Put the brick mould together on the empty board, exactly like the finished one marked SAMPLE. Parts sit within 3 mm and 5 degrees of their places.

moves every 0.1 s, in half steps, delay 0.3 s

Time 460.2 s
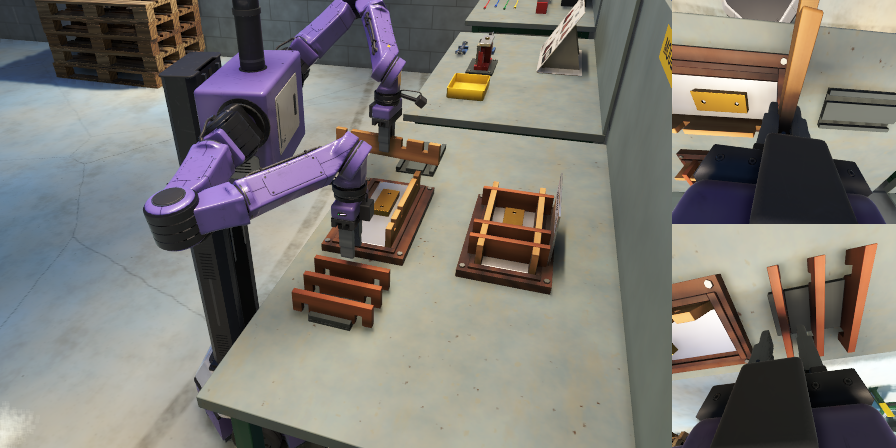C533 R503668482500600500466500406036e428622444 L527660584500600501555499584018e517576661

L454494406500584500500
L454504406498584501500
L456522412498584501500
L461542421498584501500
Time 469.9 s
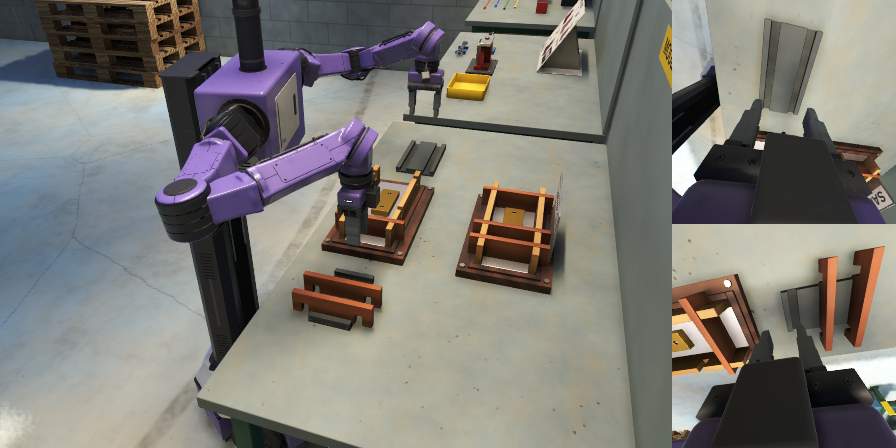C533 R504664481500600501466501406036e430621444 L560653629500600500594500466060e511631689

R481526464
hold
hold
hold
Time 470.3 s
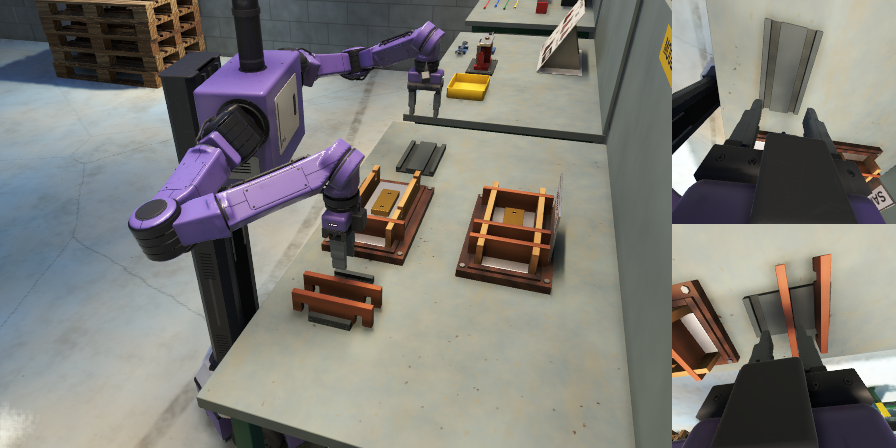C533 R498667469500600501466501406036e419630447 L560653629500600500594500466060e511631689

hold
R500536500
R500570500
R500592500
R499586498
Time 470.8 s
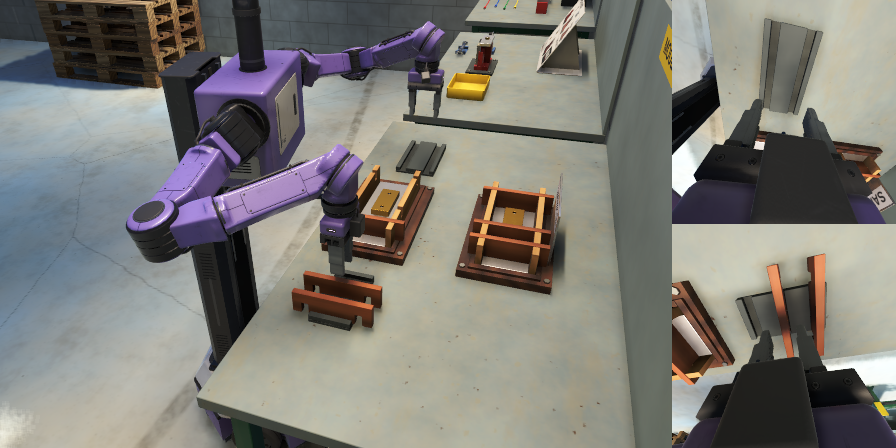C533 R498668468500600500466500406036e418630448 L560653629500600500594500466060e511631689

R500562500
R500540500
R500520500
hold
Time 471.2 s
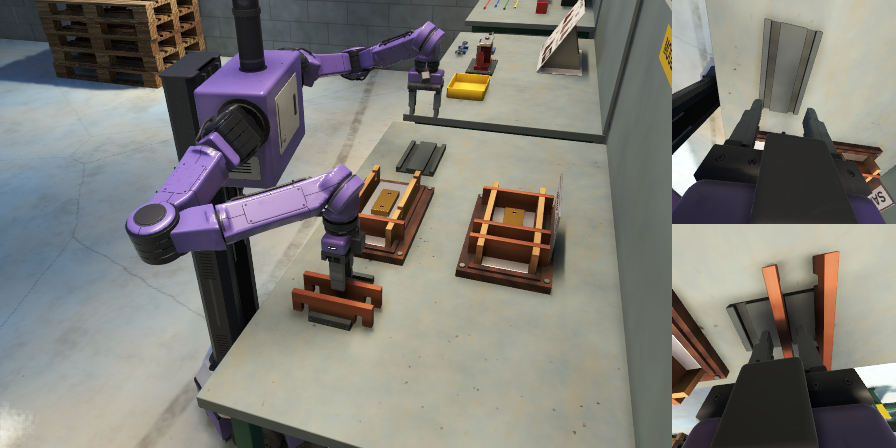C533 R498681468499600500466500406036e417633449 L560653629500600500594500466060e511631689

hold
R500500500
hold
hold
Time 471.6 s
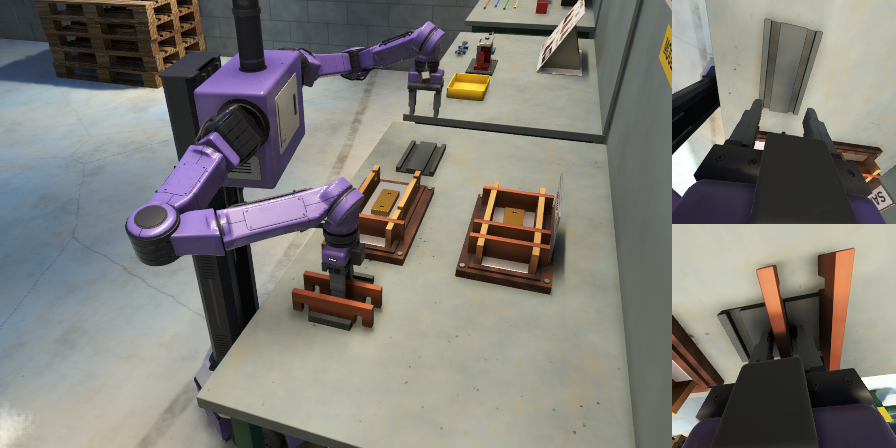C533 R498685468500600500466500406036e416633449 L560653629500600500594500466060e511631689

R500500500500500500464
R500500500
hold
hold
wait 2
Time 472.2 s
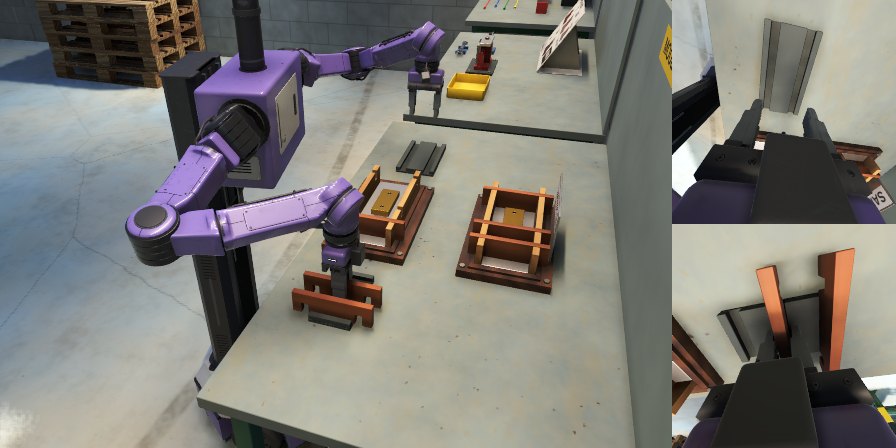C533 R498685468500600500466500406018e416633449 L560653629500600500594500466060e511631689

R500478500
R501456504
R511430524
R524418553
R539424581
R548438602500500500500
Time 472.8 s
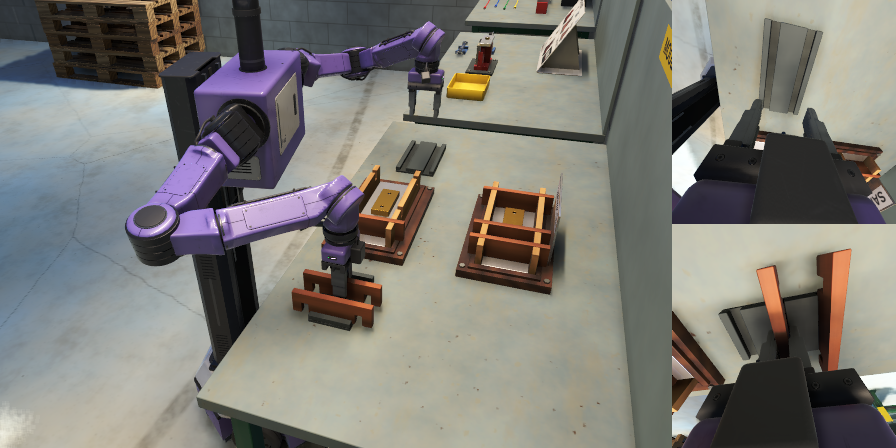C533 R498681468500600500466500406018e417632448 L560653629500600500594500466060e511631689

R551452615
R549458622
R544462626
R539462627
